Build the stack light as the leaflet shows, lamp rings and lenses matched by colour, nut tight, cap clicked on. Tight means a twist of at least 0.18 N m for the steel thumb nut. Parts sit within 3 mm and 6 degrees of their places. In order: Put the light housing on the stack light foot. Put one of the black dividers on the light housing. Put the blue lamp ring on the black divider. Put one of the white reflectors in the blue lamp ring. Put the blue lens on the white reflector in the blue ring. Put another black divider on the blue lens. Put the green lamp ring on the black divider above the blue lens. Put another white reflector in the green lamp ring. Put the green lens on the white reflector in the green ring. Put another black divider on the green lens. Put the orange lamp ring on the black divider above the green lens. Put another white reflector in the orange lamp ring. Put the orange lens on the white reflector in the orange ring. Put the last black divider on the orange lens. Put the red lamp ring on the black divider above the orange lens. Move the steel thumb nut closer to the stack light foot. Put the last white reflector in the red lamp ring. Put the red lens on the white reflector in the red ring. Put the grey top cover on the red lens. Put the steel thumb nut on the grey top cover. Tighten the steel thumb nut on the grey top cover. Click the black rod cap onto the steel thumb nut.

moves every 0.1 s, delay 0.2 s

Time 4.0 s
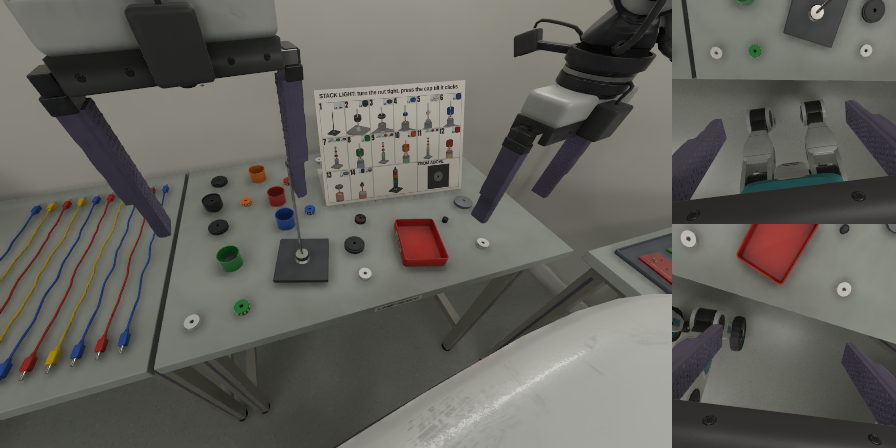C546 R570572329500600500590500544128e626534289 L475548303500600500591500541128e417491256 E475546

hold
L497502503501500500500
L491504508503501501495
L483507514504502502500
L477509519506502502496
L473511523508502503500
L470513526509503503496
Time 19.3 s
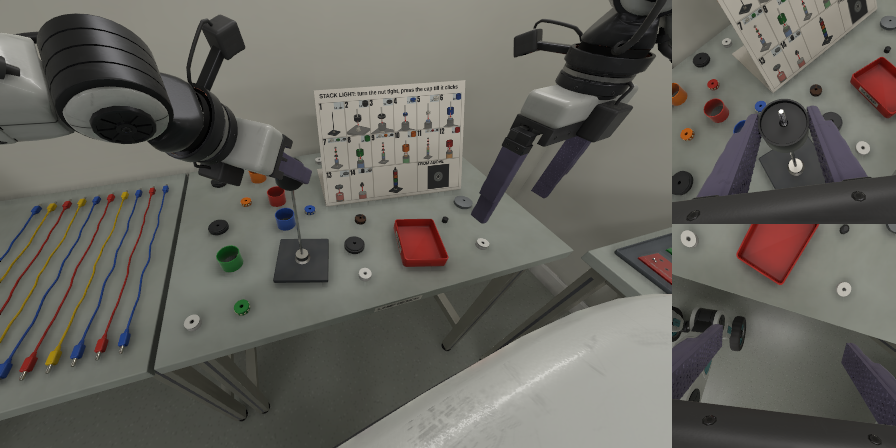C546 R570572329500600500590500544128e626534289 L483564344530571564590501457049e401509257 E475546

L500503500
L500506500
L500509500
L500511500
L500513500
L500514500
L500515500e501504502
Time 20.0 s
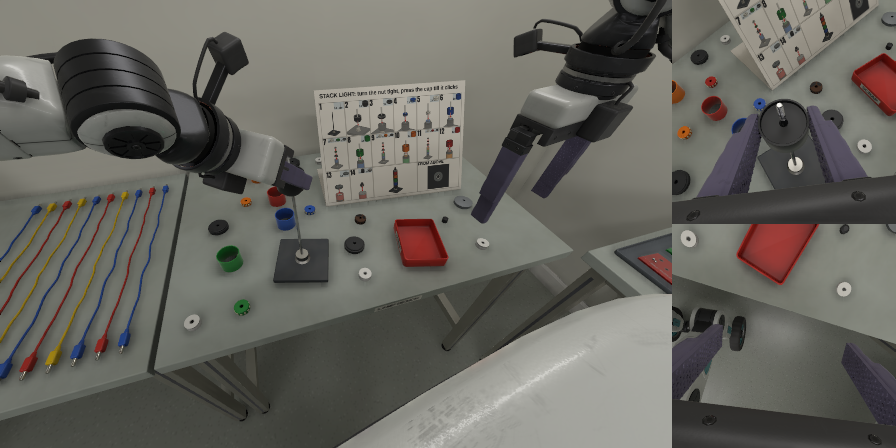C546 R570572329500600500590500544128e626534289 L483568344530571564590501457049e401511257 E475546

L499515500
L499515500
L499515500
L499516500
L500515500
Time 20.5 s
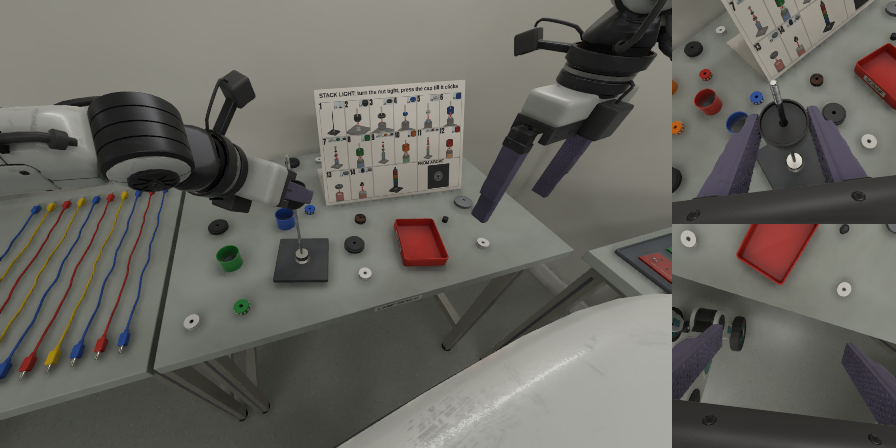C546 R570572329500600500590500544128e626534289 L483576344530571564590501457049e401515259 E475546

L500515500
L500515500
L500515500
L500515500
L500515500e501506503
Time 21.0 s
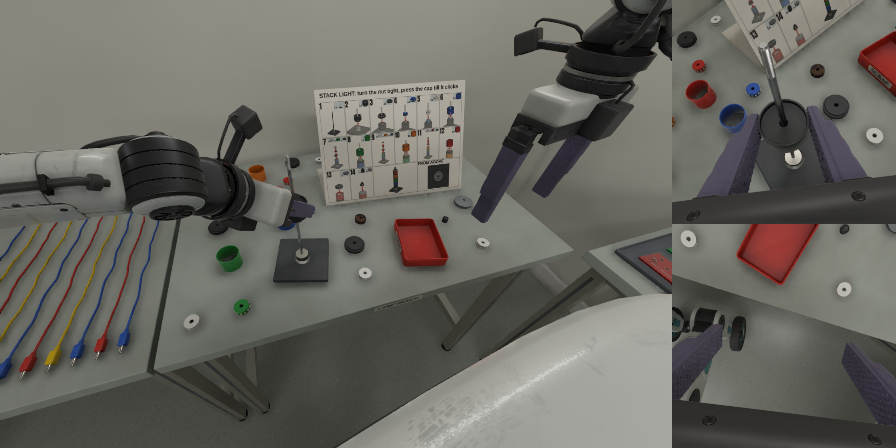C546 R570572329500600500590500544128e626534289 L483585344530571564590501457049e401521261 E475546

L500515500
L500514500
L500516500
L500515500
L500515500
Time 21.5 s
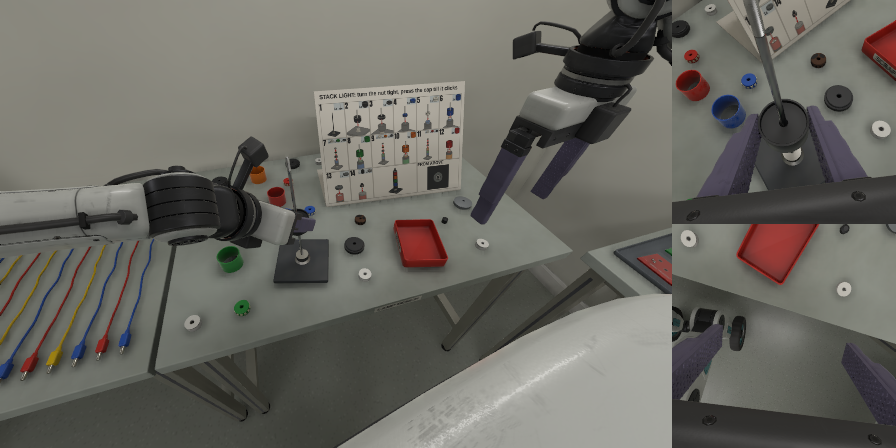C546 R570572329500600500590500544128e627534289 L483594344530571564590501457049e401525262 E475546

L500515500
L500515500
L500515500
L499515500
L499514500
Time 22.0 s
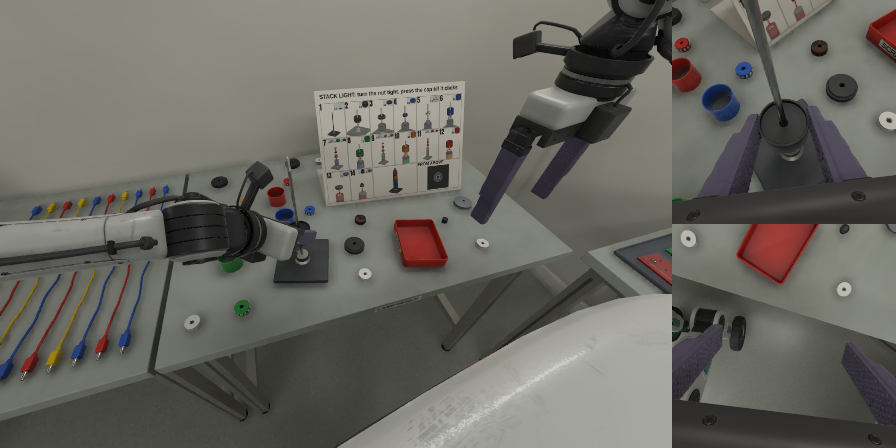C546 R570572329500600500590500544128e627534289 L483603344530571564590501457049e401533263 E475546

L499513500e503506502
Re499502501 L500511500
L500509500
L499507500
L499505500
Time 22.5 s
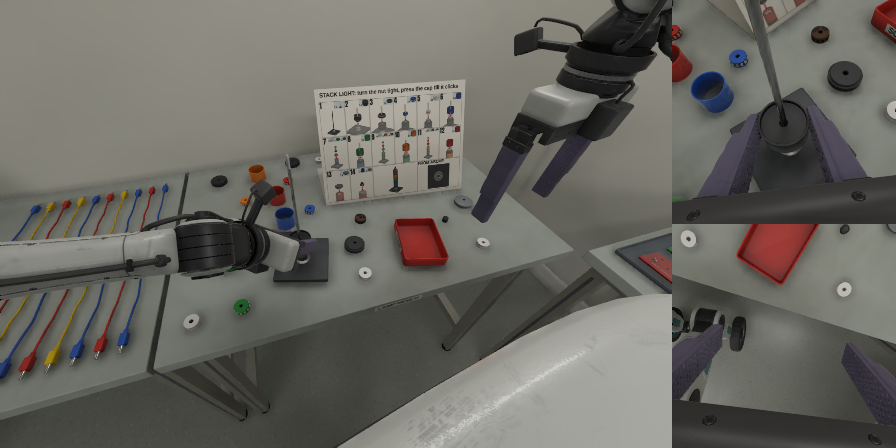C546 R570572329500600500590500544128e626534289 L483610344530571564590501457049e402536263 E475546

L500502500
hold
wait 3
L500501500
hold
L499501500
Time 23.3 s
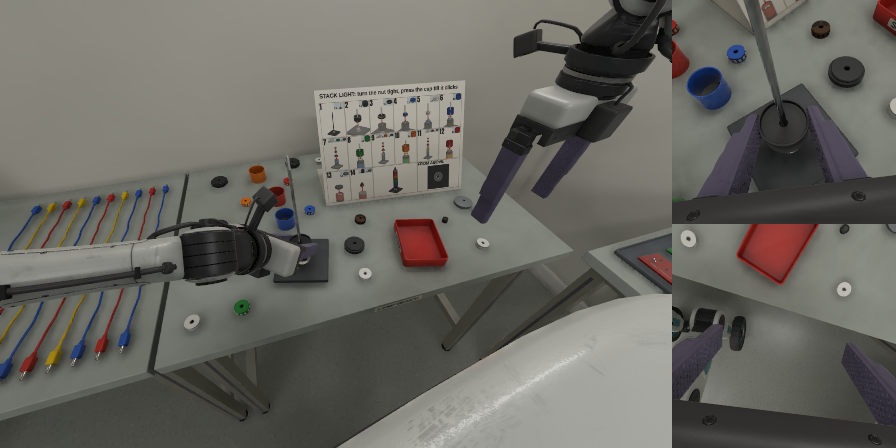C546 R570572329500600500590500544128e626534289 L483612344530571564590501457049e402538264 E475546

L499502500
hold
hold
L500501500
L500502500
